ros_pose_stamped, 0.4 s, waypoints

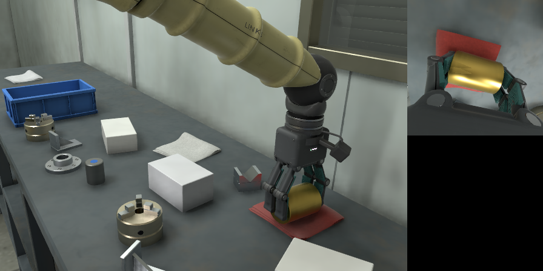R 848 -611 841, -2 0 -100, -100 4 2, 80. Camera 361 -1016 1219, 53 76 -37, 83 -56 1
pose: {position: {x: 0.8477, y: -0.6107, z: 0.8412}, orientation: {x: 0.692, y: -0.722, z: -0.004, w: 0.007}}
gripper: {position: 0.0798}

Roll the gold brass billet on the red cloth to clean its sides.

pose: {position: {x: 0.8497, y: -0.6326, z: 0.8367}, orientation: {x: 0.696, y: -0.718, z: -0.002, w: 0.003}}
gripper: {position: 0.0699}
